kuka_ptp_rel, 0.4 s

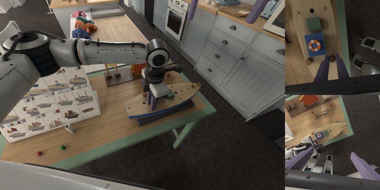R joints 123 15 -89 57 -67 115 -133, 501 -121 474, 0 0 -100, 0 -100 0, 128. L joints 86 16 -93 91 86 -85 16, 448 20 130, 0 -1 -100, -86 -51 0, 22. Torso joints 407. Base. Head 9 51. Camera 145 13 571, 62 10 -77, 16 -99 0

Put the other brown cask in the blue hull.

R: PTP_REL {A1 0.02, A2 0.02, A3 0.01, A4 0.05, A5 0.01, A6 0.00, A7 0.04}
L: PTP_REL {A1 -0.27, A2 0.11, A3 -0.17, A4 0.09, A5 -0.28, A6 0.24, A7 0.01}
L: GRIP(17.3)
